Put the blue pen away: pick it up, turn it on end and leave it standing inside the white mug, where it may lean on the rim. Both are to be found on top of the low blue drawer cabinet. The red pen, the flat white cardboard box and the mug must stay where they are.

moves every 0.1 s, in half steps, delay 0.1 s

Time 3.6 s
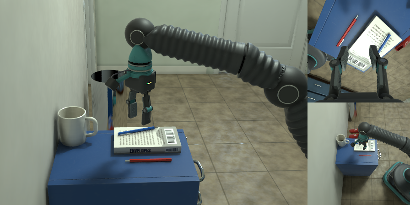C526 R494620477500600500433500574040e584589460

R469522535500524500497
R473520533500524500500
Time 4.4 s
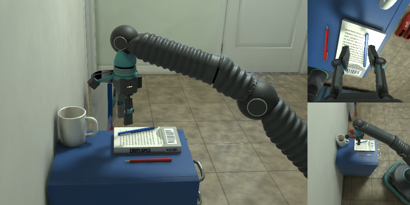C526 R484628489500600500458500591038e572601467

R492504509500506500500
hold
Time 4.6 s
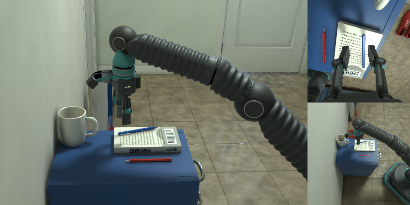C526 R483628490500600500461500592038e570603468

R499500502500500500494
hold
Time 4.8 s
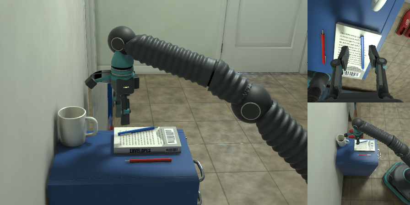C526 R482628490500600500462500592041e570603468

hold
R501500498500500500505
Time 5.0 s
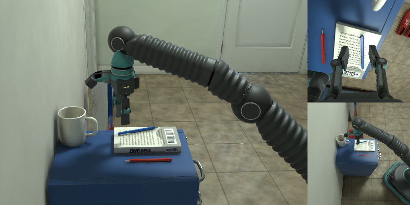C526 R482628490500600500461500592041e570603468

hold
R500500500
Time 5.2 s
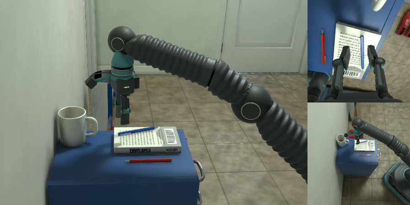C526 R482628490500600500461500592036e570603468

hold
hold
R502500501500500500503
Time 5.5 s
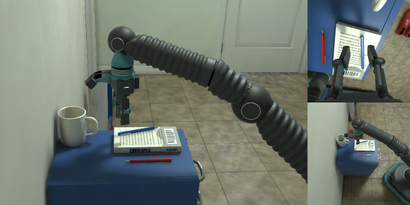C526 R482628490500600500461500592036e570603468

R502502501500500500503
R501506503502498501494
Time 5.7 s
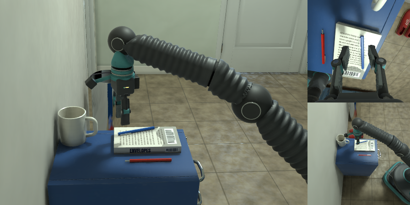C526 R482628490500600500461500592039e570603468

R499514504
R498518506500500500492
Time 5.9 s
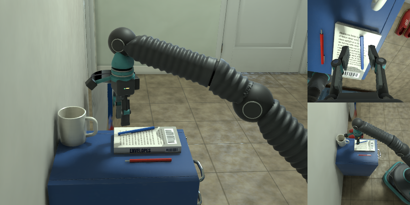C526 R482629491500600501461499592039e571602468

R500524507
R500526507500500500497
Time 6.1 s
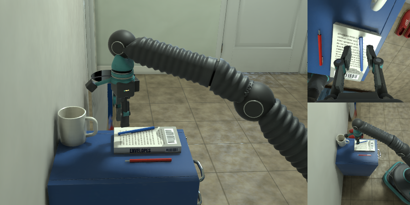C526 R482632492500600500461500592031e572601468

R499526504
R498526503
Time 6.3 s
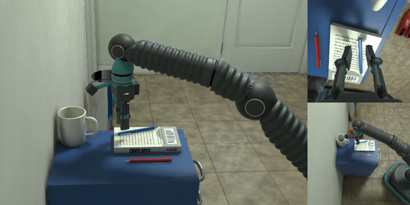C526 R482635492500600500461500592028e573600468

R501522503
R502520501
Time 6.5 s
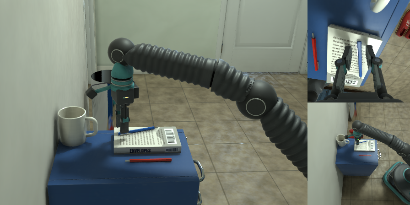C526 R482637492500600500461500592028e573600468

R500514500
R500510500500500500503
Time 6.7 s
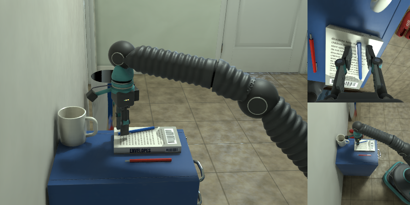C526 R482639492500600500461500592028e574599468

R499504502500500500503
R500502500500500500503
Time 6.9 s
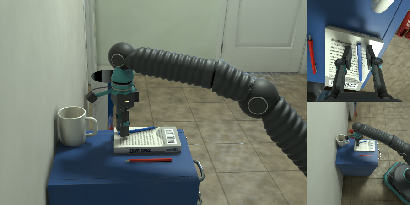C526 R482640492500600500461500592028e574599468

R500500500500500500503
R500498500500500500494
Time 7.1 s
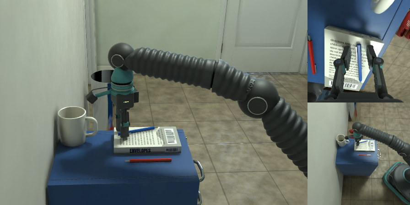C526 R482640492500600500461500592031e574599468

hold
hold
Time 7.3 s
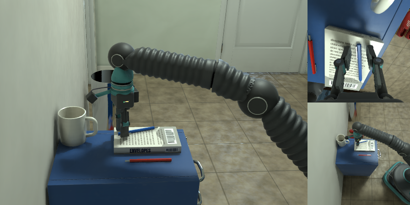C526 R482640492500600500461500592031e574599468

R500500500500500500505
hold
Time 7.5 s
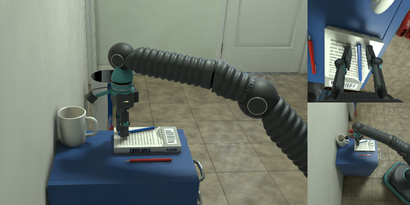C526 R482640492500600500461500592025e574599468

hold
hold
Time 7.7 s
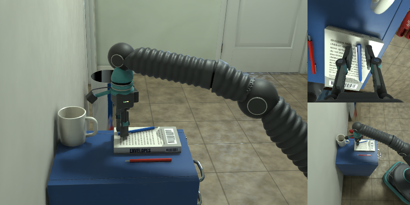C526 R482640492500600500461500592026e573599468

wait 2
R502500501
R503502502
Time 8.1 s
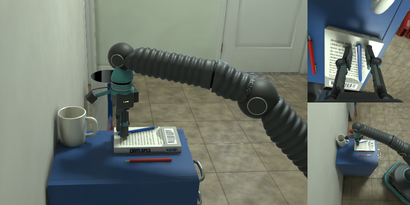C526 R482640492500600500461500592026e573599468

R503504502
R503506499
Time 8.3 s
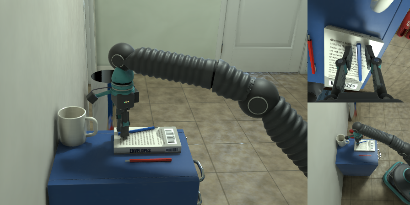C526 R482641493500600500461500592026e574599468

R503504499
R502502501
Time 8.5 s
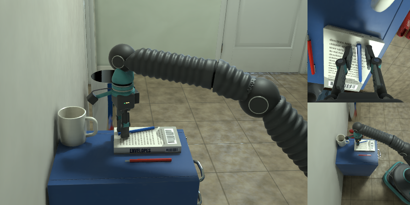C526 R482641493500600500461500592026e574598467

R502502501
R500502500
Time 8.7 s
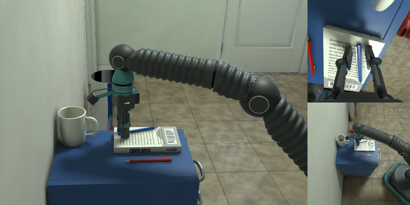C526 R483642493500600500461500592026e575598468

R500502500
hold
R500500500
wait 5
R500498500
hold
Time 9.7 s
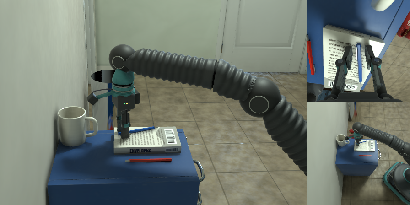C526 R483641493500600500461500592026e574598468

hold
hold
R502500501500500500480
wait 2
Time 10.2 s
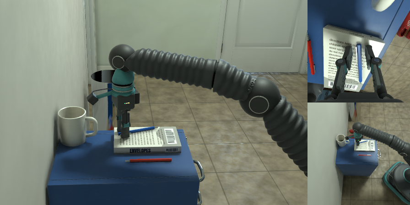C526 R483641493500600500461500592026e575598468

hold
hold
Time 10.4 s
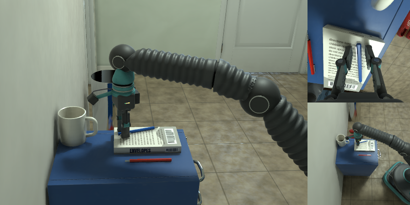C526 R483641493500600500461500592012e575598468

hold
hold
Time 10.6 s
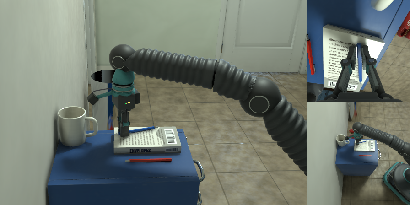C526 R483641493500600500461500592011e575598468

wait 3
R500496500
R500492500
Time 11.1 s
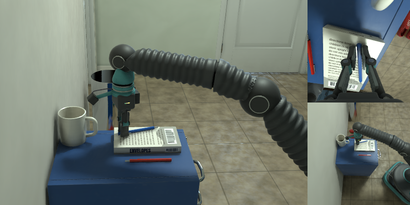C526 R483641493500600500461500592011e575598468

R500488500
R500486500
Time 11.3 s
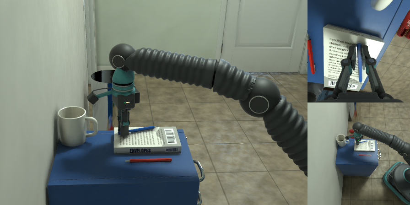C526 R483640493500600500461500592011e574598468

R500480500499500502500
R498474499498500503500
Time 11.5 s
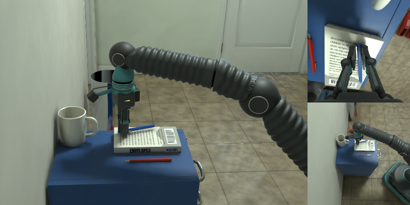C526 R483639493500600500461500592011e574599468

R496468499497500505500
R491468499497500508500
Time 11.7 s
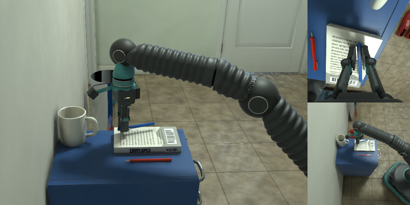C526 R482636493499600500461500592011e574599468

R487466501496502509500
R483462500495502511500
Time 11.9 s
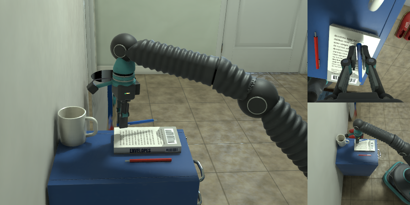C526 R482633493496600499461500592011e574599468

R481462499494502513500
R478462497494502516500
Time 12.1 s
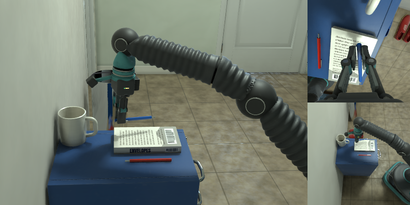C526 R480629493492600497462500592011e573601469

R475466498493502517500
R474468499493502517500
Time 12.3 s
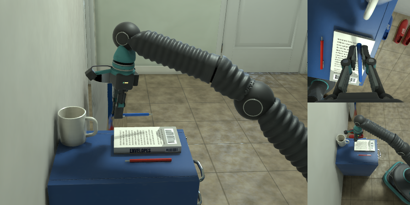C526 R478625492487599495462500593011e572602470

R474466499492502519500
R472466498491504520500
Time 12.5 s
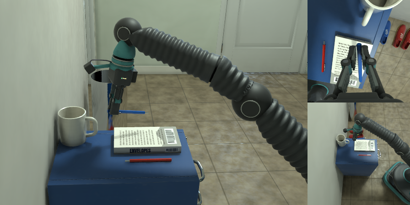C526 R475622492481598493463500593011e571603471

R469468499492504523500
R471466497492502523500
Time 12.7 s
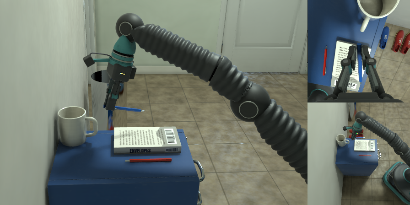C526 R472618492474596490464500593011e570604472

R472464498492502523500
R471464500490504525500
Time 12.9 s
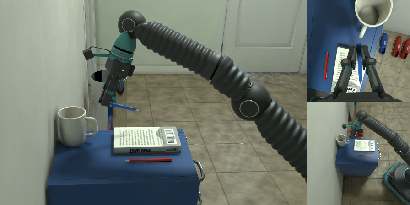C526 R469614492466593487465500594011e571604473

R468464500489504527500
R471464500491504528500
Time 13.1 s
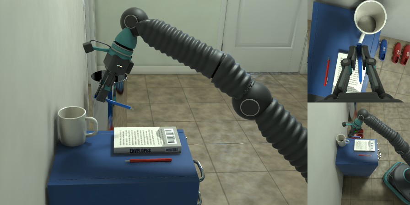C526 R465610492455588484467500594011e573602473

R471466500492504526500
R473464501492504526500
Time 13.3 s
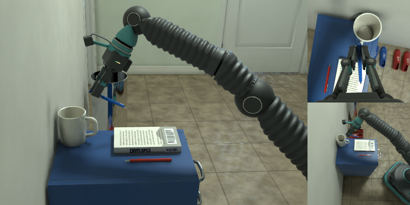C526 R462606492447583482468500595011e575599473

R473470501492504526500
R476468500491504528500
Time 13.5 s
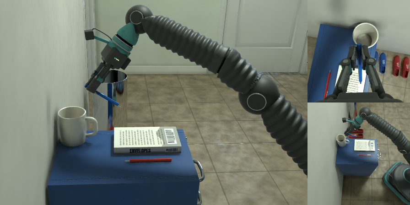C526 R459603492439577481469500595011e577597473

R476470500491504528500
R477474502492504526500
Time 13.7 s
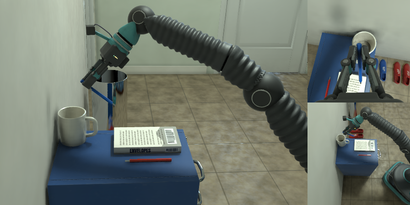C526 R456600492432570479471500596011e580595473

R478476500492504526500
R478480500492504526500
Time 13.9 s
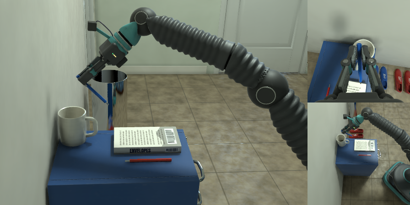C526 R454597492425563478472500596011e582593472

R481480499493502524500
R481482499494502523500
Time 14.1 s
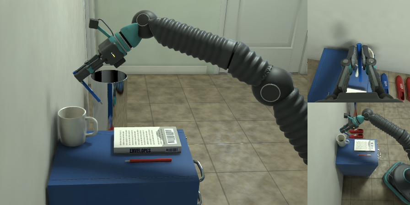C526 R451595492420555477473500596011e585591472

R483484500494504523500
R484488499494504523500
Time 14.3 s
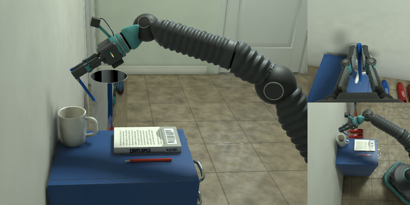C526 R449593492415548477474500597011e586590471

R487492498495502521500
R487494498495502518500
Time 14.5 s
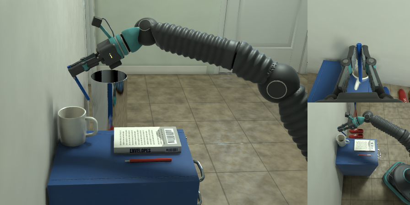C526 R448592491411540477475500597011e587588471

R488494499496502517500
R489496498496502517500
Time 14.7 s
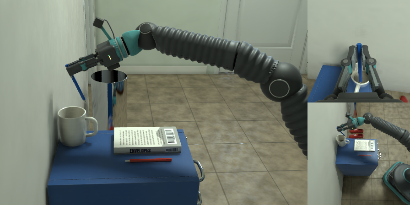C526 R446591491409534477476500597011e588588470

R491496499495502514500
R491498499497502512500
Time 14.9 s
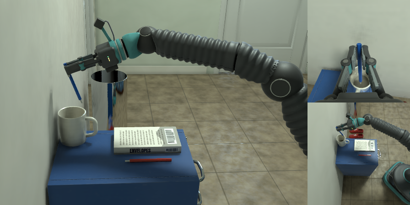C526 R445591491407529477476500597011e589587470

R493498500498502511500
R496498499499502509500
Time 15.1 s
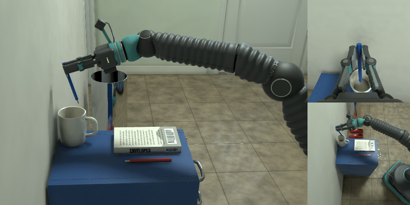C526 R444591491406525478477500597011e589587470

hold
R498498499499500502500
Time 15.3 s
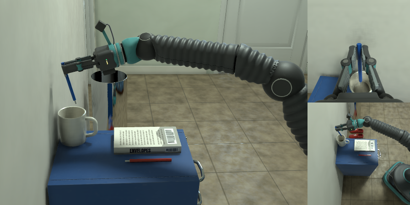C526 R444591491405522478478500597011e589587470

R498500499499500502500
hold
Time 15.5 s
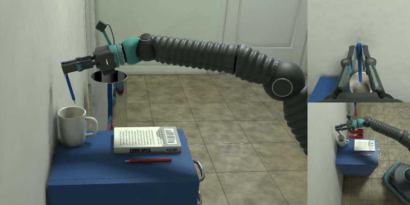C526 R444591491405521478478500598011e589587470

hold
hold
